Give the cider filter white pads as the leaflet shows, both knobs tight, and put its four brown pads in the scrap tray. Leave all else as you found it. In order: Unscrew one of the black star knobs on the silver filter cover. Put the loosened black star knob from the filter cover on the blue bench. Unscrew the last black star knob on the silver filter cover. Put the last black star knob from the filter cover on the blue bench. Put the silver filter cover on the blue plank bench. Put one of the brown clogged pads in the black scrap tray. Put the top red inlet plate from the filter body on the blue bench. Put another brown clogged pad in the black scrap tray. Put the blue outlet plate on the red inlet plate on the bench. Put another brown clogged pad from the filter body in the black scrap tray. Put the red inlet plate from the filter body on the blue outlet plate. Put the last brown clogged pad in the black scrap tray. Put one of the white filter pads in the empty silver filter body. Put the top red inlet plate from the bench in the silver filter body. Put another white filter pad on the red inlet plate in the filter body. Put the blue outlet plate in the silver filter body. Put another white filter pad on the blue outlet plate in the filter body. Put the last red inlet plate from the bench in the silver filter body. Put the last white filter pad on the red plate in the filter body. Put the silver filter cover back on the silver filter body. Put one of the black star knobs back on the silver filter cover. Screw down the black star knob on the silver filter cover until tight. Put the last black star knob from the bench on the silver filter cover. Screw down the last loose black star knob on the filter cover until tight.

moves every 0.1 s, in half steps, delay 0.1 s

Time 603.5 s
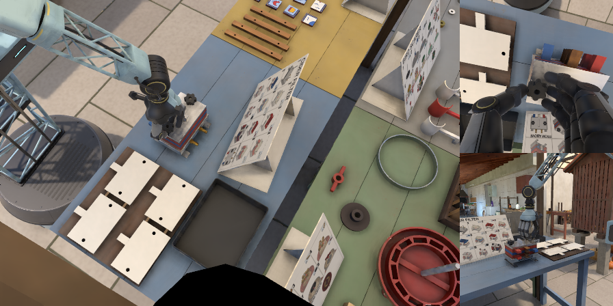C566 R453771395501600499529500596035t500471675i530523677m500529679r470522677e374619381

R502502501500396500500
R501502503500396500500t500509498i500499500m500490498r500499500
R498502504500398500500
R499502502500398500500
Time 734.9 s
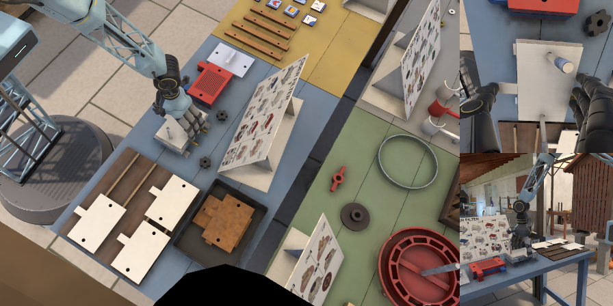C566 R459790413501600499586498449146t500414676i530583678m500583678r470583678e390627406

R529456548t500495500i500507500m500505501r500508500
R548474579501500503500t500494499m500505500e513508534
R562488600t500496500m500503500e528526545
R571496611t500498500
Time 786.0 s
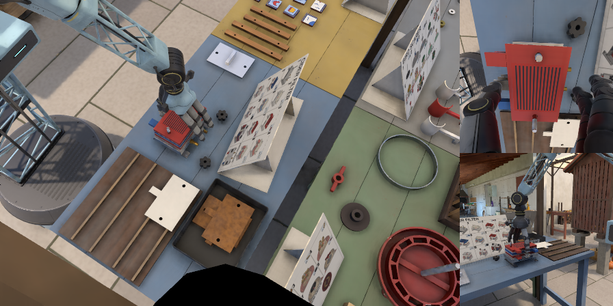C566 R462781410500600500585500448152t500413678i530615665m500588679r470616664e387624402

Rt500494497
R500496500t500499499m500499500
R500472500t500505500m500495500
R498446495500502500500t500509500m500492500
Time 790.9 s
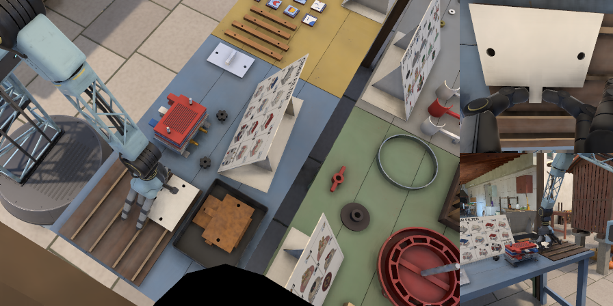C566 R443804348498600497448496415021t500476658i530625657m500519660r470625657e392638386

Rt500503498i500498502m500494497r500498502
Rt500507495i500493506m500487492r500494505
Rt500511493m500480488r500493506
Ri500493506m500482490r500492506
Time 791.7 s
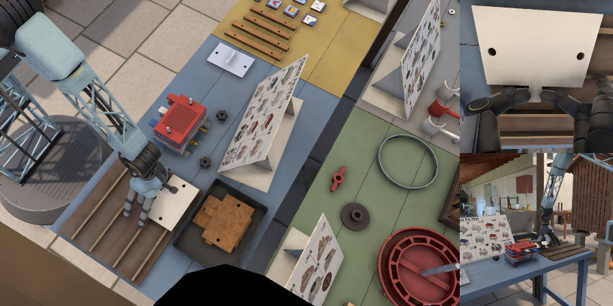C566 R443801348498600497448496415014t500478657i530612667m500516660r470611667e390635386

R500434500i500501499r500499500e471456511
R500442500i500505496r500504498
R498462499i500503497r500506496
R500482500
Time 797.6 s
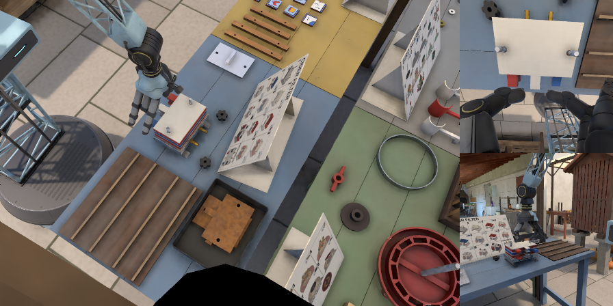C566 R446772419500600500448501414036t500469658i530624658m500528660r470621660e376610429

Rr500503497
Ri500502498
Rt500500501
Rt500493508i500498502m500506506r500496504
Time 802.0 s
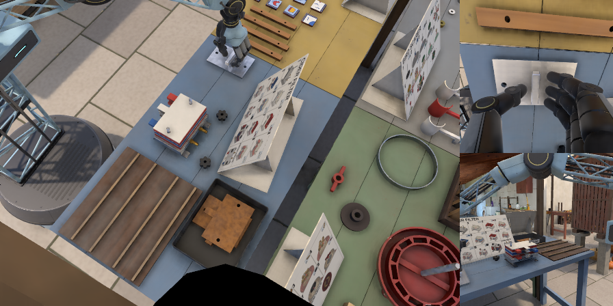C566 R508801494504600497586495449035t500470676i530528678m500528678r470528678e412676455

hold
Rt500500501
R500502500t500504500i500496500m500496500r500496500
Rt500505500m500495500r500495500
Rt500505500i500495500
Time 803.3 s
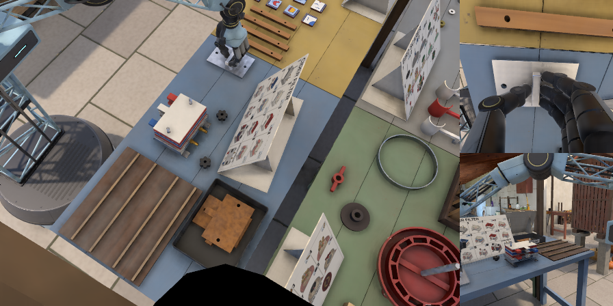C566 R508801494504600498586495449013t500480676i530517678m500516678r470516678e412676455

Ri500495500
Rt500506498i500498499m500497499r500497499
R500502500t500514495i500496498m500493497r500493497
Rt500522491i500492496m500489496r500489496
Rt500522491i500490496m500488496r500488496
R501498498
R501488498
R500474500
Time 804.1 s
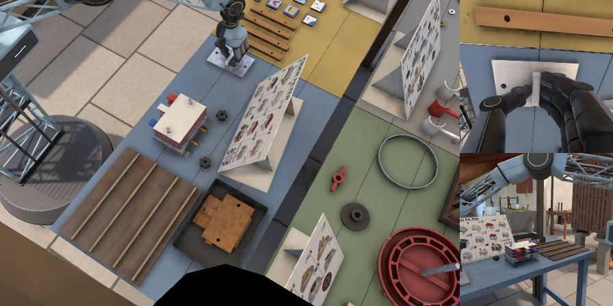C566 R508801494504600497586495449010t500481676i530515678m500515678r470515678e412676455

R502448501
R500428500
R500428500
R498444499
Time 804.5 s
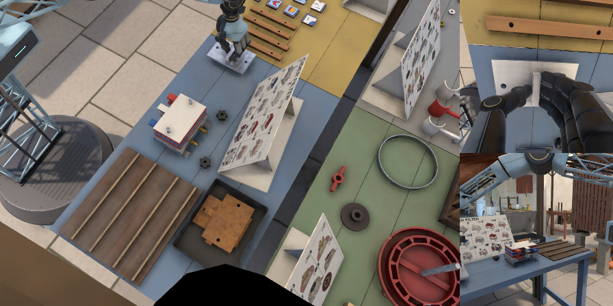C566 R508790494505600497586495449010t500482676i530515678m500515678r470515678e410668454

R499468502
R500486500
hold
hold
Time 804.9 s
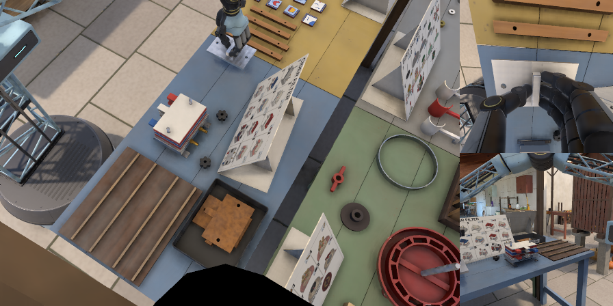C566 R508786494504600497586495449010t500482676i530515678m500515678r470515678e409666454

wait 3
R498494499
R496494498
hold
hold
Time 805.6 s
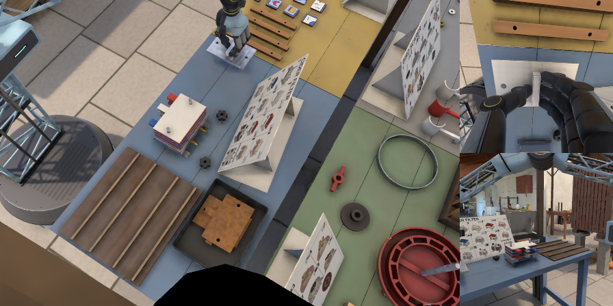C566 R507786494504600497586495449010t500482676i530515678m500515678r470515678e409666454

hold
R485478474500516500500
R468460444500532500500
R453440413500548500500
R445432398500556500500
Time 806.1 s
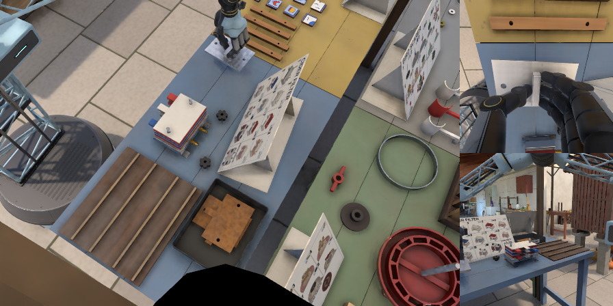C566 R504782487504600497578495438010t500482676i530515678m500515678r470515678e405654450

R442430391499562502500
R438430389499562502500
R437436386499564502500
R437442382499564502500e453420459
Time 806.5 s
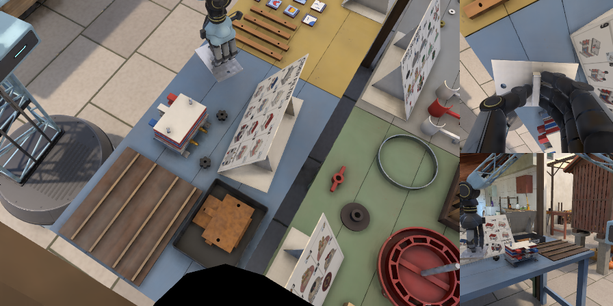C566 R492769466503600496545495411010t500482676i530515678m500515678r470515678e395634443

R435452381498564504500
R434458378498564504500
R434468378499564502500
R435476376499564502500
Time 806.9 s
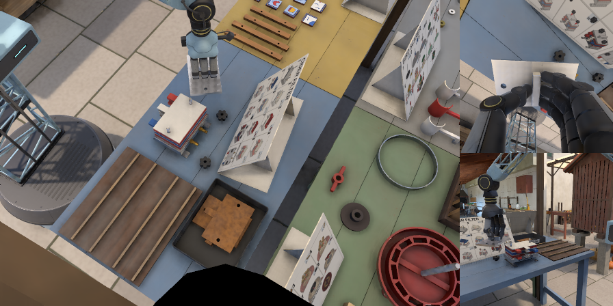C566 R479760442500600495502495400010t500482676i530515678m500515678r470515678e386620435

R435484376499562502500
R437490382498558504500
R447504404498548504500
R461518430499536502500
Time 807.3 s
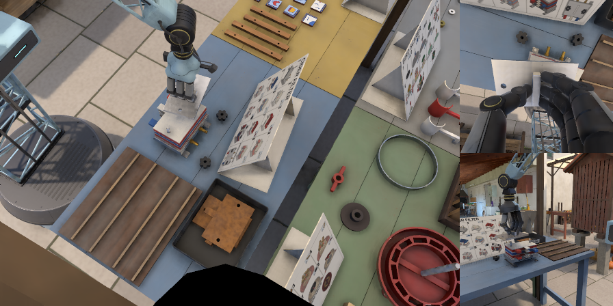C566 R466758418497600495460495408010t500482676i530515678m500515678r470515678e380614429

R478532462499520502500
R489534484
R495522496
R498506499500500500500
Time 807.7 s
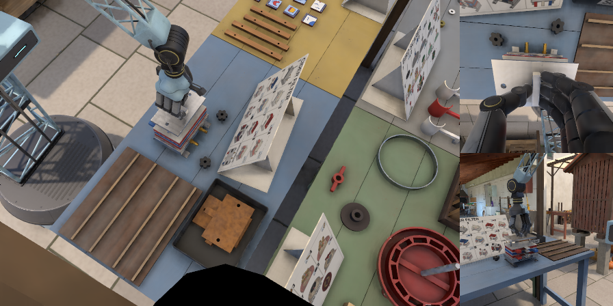C566 R462765411496600496449494414010t500482676i530515678m500515678r470515678e382616428

hold
hold
R500496500
R500498500
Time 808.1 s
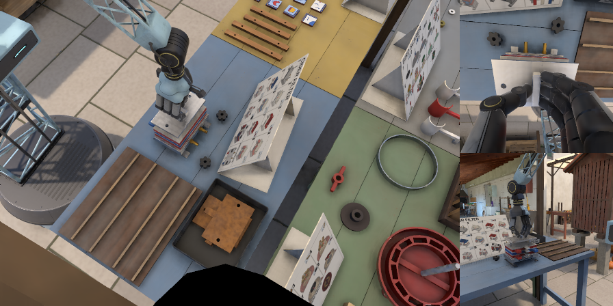C566 R462765411496600496449494414010t500482676i530515678m500515678r470515678e382616427

R498500499
R498504499
R498504499
R498506499e503504493
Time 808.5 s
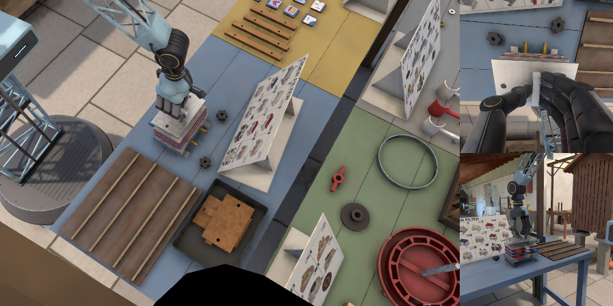C566 R462766410496600496449494414010t500482676i530515678m500515678r470515679e383617427

R498510499e505504494
R499510502t500519492m500487495r500487495e505506498
R499506502e504504502
hold
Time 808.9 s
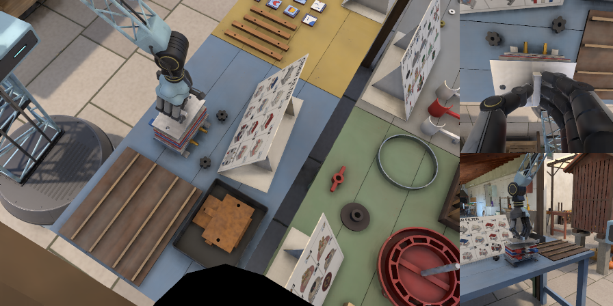C566 R462768410496600496449495414010t500482675i530516678m500516679r470515679e384618426

hold
hold
R499508502495500502500
R500520504491500505500
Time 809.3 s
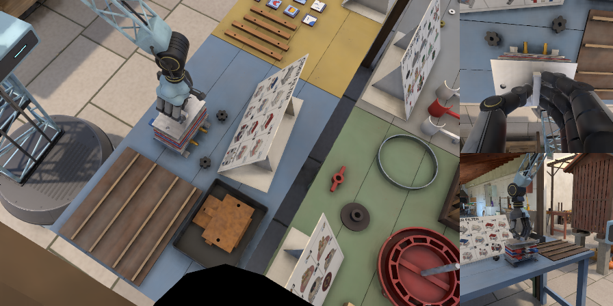C566 R462769410496600496449494414010t500482676i530516678m500516679r470515679e384618426

R500524504
R499518502
Rt500520491m500488495r500488495
R497508501
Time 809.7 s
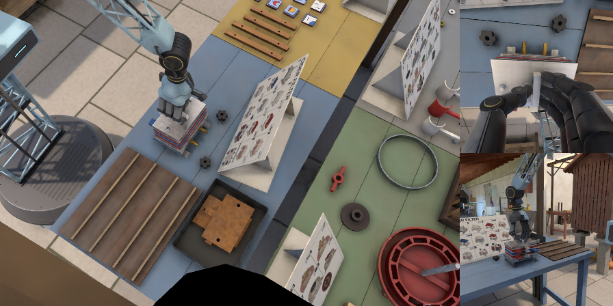C566 R462772411494600492449490414010t500482675i530516678m500515679r470515679e387621430

hold
hold
R496504498500500500500
R496502498503500499500
R496504498
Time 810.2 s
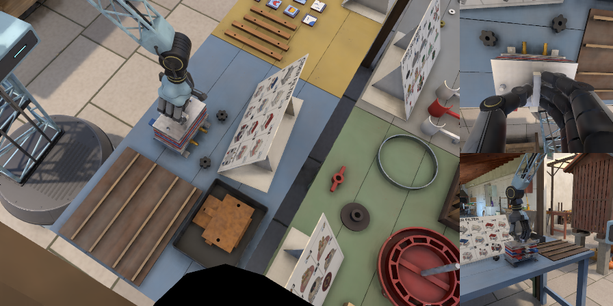C566 R462772411495600492449491414010t500482675i530516678m500516679r470515679e386620429

R496508498
R496510498500500500500
hold
hold
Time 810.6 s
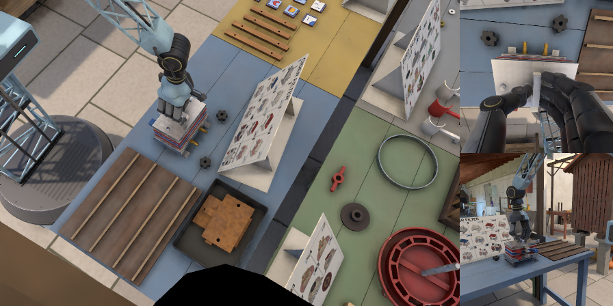C566 R462772411496600493449492414010t500482675i530516678m500516679r470515679e386620429

R496512498t500515494i500492497m500491497r500491497
Rt500505498i500497499m500497499r500497499
Rt500499500i500501500m500501500r500501500
hold
Rt500499500i500501500m500501500r500501500
Rt500498501i500501500
Rt500496501i500503500m500503500r500503500
R496510498t500490501i500507499m500508499r500508499
Rt500485502i500509500m500511499r500511499
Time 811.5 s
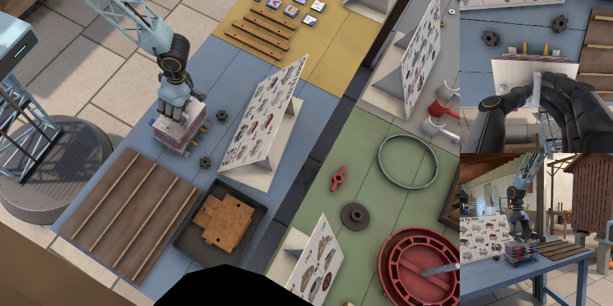C566 R462773411496600494449492414014t500482674i530519678m500519679r470518679e386620429

Rt500481502i500508500
Rt500480503m500505500
Rt500481503
Rt500483503
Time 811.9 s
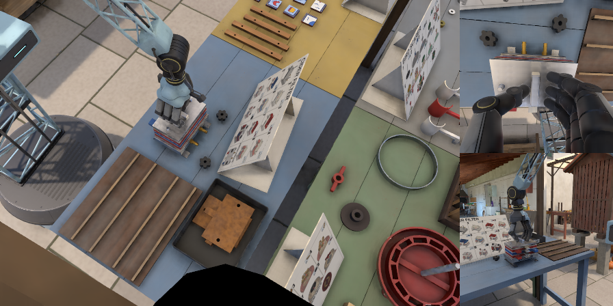C566 R462773410496600494449492414033t500472674i530528678m500528678r470528678e386620428

Rt500484503
hold
Rt500487504
hold
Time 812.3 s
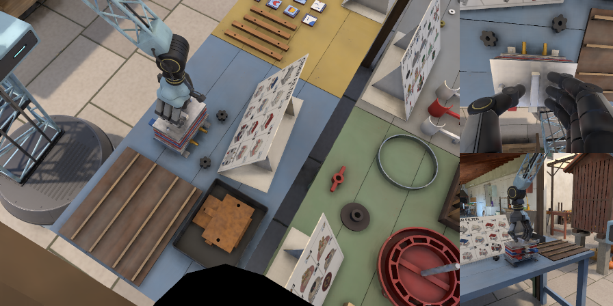C566 R462772410496600494449493414039t500466674i530528678m500528678r470529678e386620428

Rt500489504
hold
Rt500490503
R501510503t500491503
R501506503
R501500503
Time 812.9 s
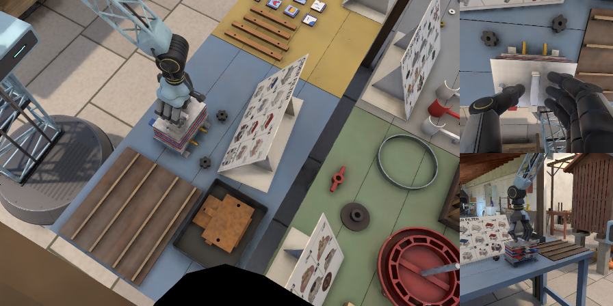C566 R462772410496600494449493414040t500466676i530528678m500528678r470529678e385620428

R499496502t500493502
R498496499t500496501
Rt500501500
Rt500508498
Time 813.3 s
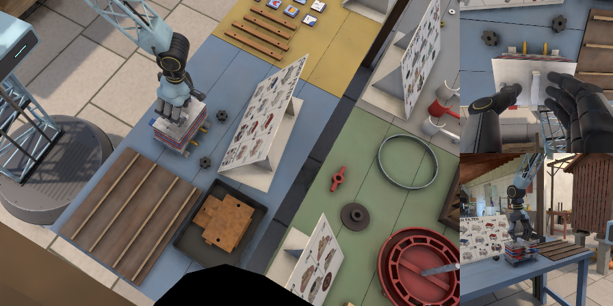C566 R462771410495600494449492414046t500459678i530528678m500528678r470529678e385619428

R500500500t500510498
hold
Rt500504499i500498500m500498500r500498500
R499502497503500497500t500505499i500495500m500495500r500495500
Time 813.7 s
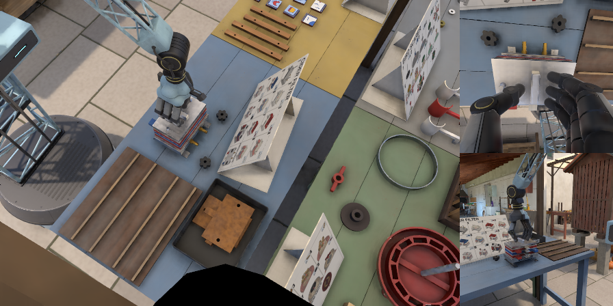C566 R462771410495600493449492414038t500467677i530528678m500528678r470529678e385619429

R498504495504502495500t500506499
R499504493i500495500m500495500r500495500
R499504497t500505500i500495500m500495500r500495500
R500504500t500505500i500495500m500495500r500495500
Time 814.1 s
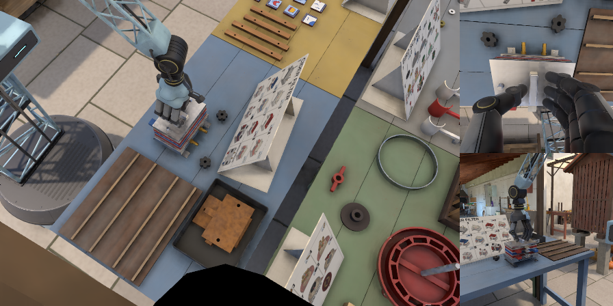C566 R462772409497600495448494415028t500472676i530524678m500524678r470524678e385619427

Ri500495500m500495500r500495500
Rt500499500i500495500m500495500r500495500
Rt500499500i500495500m500495500r500495500
Ri500495500m500495500r500495500
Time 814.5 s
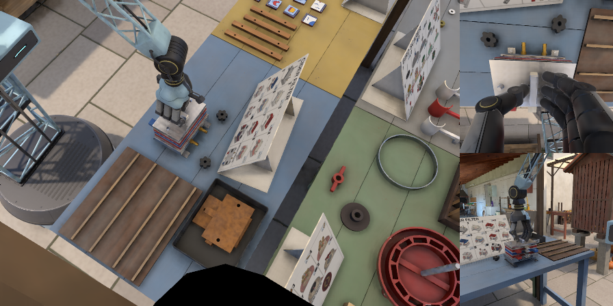C566 R462772410497600495448495415020t500474676i530517678m500517678r470518678e385619427

Ri500495500m500495500r500495500
Ri500495500m500495500r500495500
Ri500495500m500495500r500495500
Ri500495500m500495500r500495500
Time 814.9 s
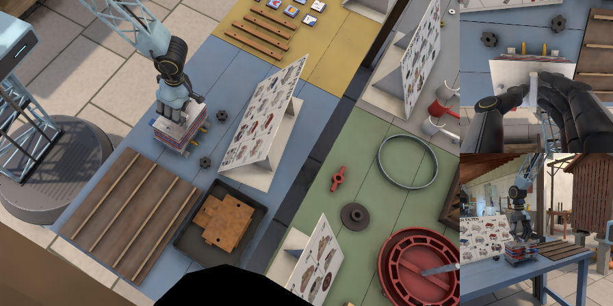C566 R462772409497600495448495415015t500474676i530512678m500512678r470512678e385619427

Rt500501500i500499500m500499500r500499500
Rt500509497i500496498m500497498r500497498
Rt500517494i500493496m500493496r500493496
Rt500522491i500490495m500490495r500490495
Ri500490495
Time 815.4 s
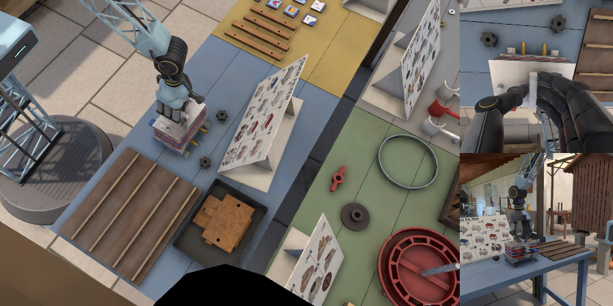C566 R462772409497600495448494415011t500476675i530510678m500510678r470510678e385619427

Rt500520492i500489496m500490496r500490496
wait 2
R499496497i500489495
R499492497
R499490497
R501488498
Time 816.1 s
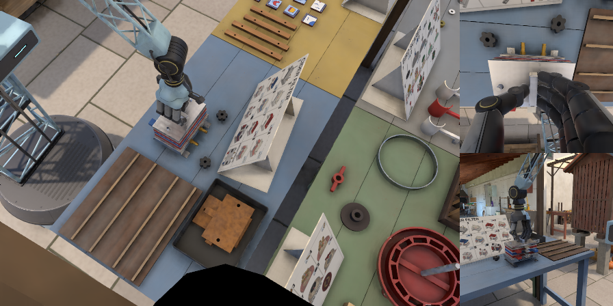C566 R462772409497600495448494415010t500476675i530510678m500510678r470510678e385619427

hold
hold
hold
R500500500
R500504500
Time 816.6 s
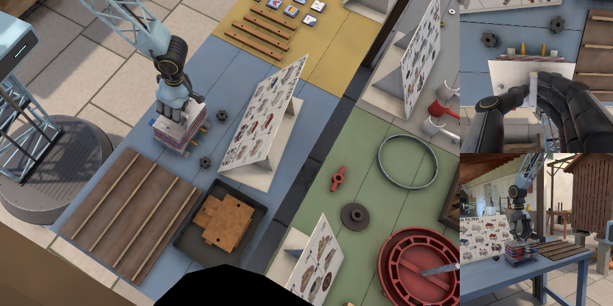C566 R462771409497600495448494415010t500476675i530510678m500510678r470510678e385619427

R498506499
R498506499
R498504499
R498506499
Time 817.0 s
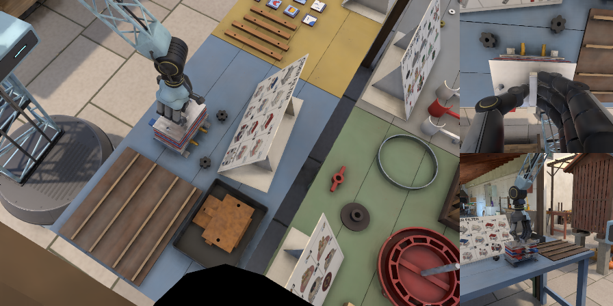C566 R462773409497600495448494415010t500476675i530509678m500510678r470510678e386620427

R498506499
R498506499
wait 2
R498502499
R498498499
R499498502500504500500
hold
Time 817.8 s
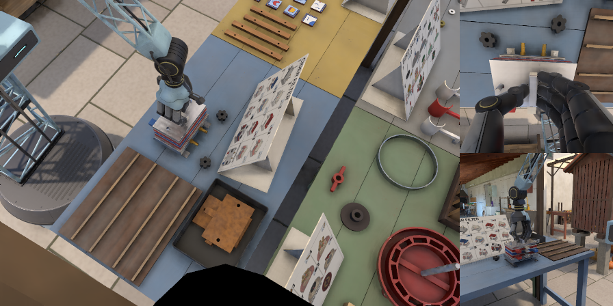C566 R462773409497600495448494415010t500476675i530509678m500509678r470510677e386620427

R499500502
R500498500
R500498500
R500500500
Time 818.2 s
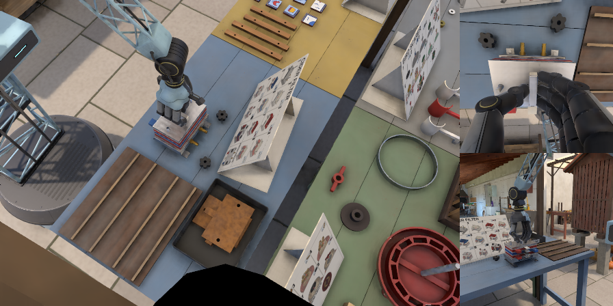C566 R462774409497600495447494415010t500476675i530509678m500510678r470510678e386620427

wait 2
Rt500510497i500495498m500495498r500495498
R500496500t500501500i500499500m500499500r500499500
Rt500499500i500501500m500501500r500501500
R500494500
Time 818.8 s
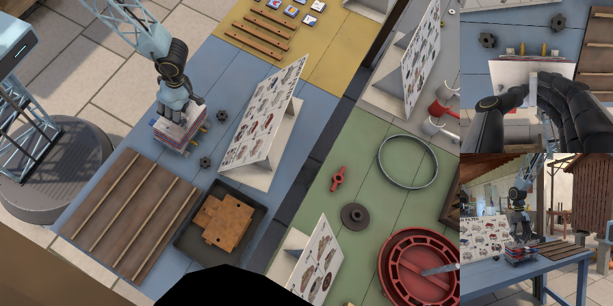C566 R462774409497600495447494415012t500475676i530510678m500511678r470511678e386620427

Rt500500499i500501499m500501499r500501499
R498490499t500499499m500501499r500501499
R500470500t500495500i500505500m500505500r500505500
R504448502503496499500t500490500i500512500m500512500r500512500
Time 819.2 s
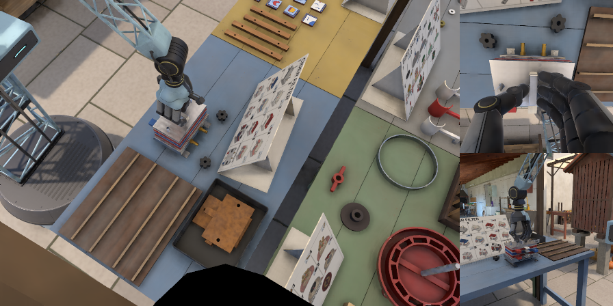C566 R462772409497600495447494415015t500473675i530512678m500512677r470512677e385619427

R516440507503486499500t500487500i500517500m500517500r500517500
R529450513500472500500t500487500i500517500m500517500r500517500
R554476526500450500500t500489500i500516500m500515500r500515500
R572500535502432501500
